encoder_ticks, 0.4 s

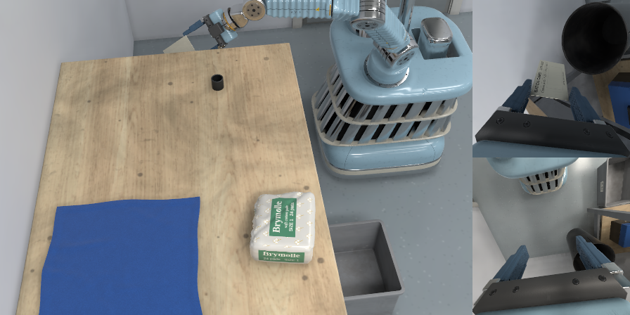R joints -46 32 -7 53 -12 107 37, 451 18 899, 0 0 -100, 0 100 0, 94. L joints 25 24 36 75 -43 35 70, 717 309 849, 81 -5 -58, -46 55 -69, 75. Torso joints 250. Camera 648 1740 1971, -1 -65 -76, -100 8 -5
1524,2416,1967,2654,1910,3269,2473,94,2336,2318,2457,2899,1558,2449,2844,75,250

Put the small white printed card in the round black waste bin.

1524,2416,1967,2653,1910,3269,2473,94,2266,2410,2358,2921,1453,2412,2876,64,250
